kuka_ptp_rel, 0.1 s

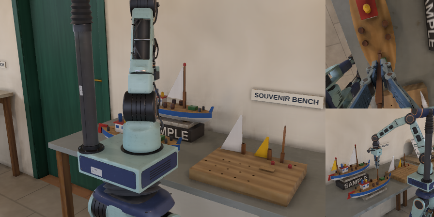R joints -30 17 5 107 -1 56 -56, 402 248 212, 0 0 -100, 100 1 0, 7. Torso joints 445. Base. Camera -812 -680 609, 79 55 -26, 57 -82 -1

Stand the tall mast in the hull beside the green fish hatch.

PTP_REL {A1 0.02, A2 0.34, A3 0.01, A4 0.30, A5 -0.04, A6 -0.63, A7 0.02}
GRIP(0.4)
